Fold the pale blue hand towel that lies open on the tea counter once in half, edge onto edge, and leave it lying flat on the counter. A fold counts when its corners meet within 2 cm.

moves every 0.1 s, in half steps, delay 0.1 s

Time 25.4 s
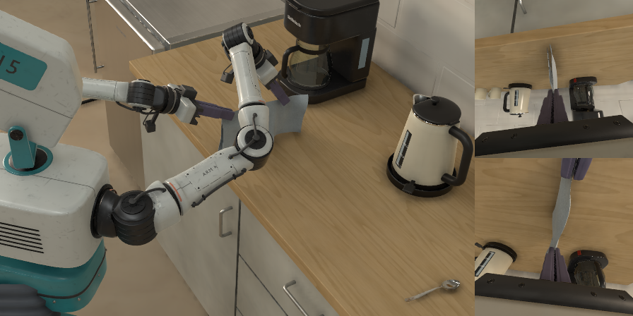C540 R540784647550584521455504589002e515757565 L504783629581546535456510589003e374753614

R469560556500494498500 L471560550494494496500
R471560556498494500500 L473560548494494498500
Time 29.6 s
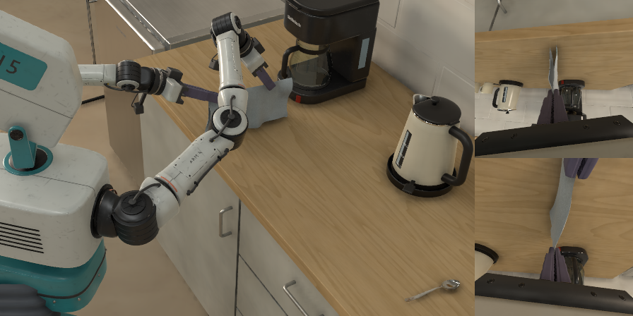C540 R533783664548584526455497589002e502754577 L496782647583546531457518588003e364753618

R552476427492508494500 L548474435500506500500
R550482427492506494500 L548482435500506498500
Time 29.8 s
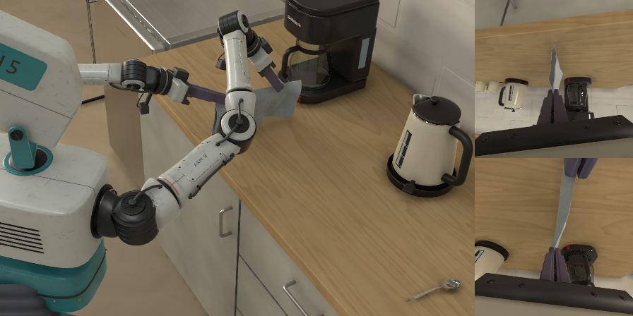C540 R538779656550584523458500591002e506753573 L501778640583547530459518589003e368750616

R548490429492506496500 L546488435500506498500
R542500439492504498500 L541500443
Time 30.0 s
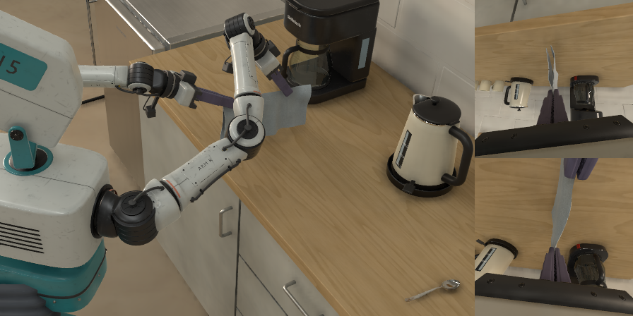C540 R543778648552583520460504591002e511753568 L506777632584546528461518590003e373749613

R535510450492502498500 L533510452500502500500
R524520467494502498500 L522518467
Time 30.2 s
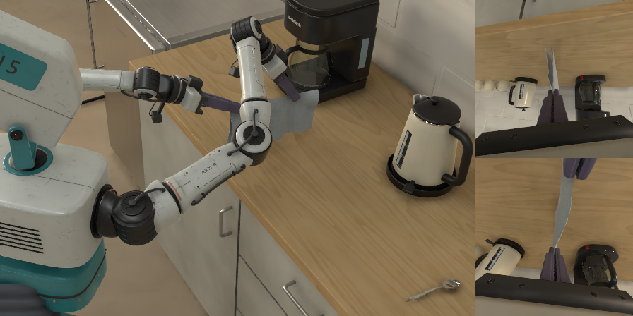C540 R548778642552583517461506592002e515754564 L510777627585546527461518590003e377748611

R513522481 L513522481
R502522498498500500500 L502522498498502498500
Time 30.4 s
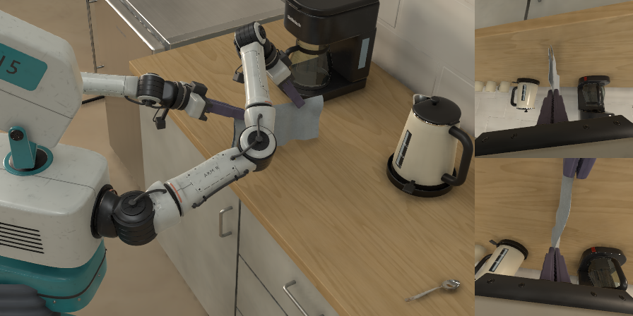C540 R550780639553583515461508592002e517755561 L512779623585546527462518591003e380749609

R494522508498500500500 L494520508
R489522519 L489520519496500498500
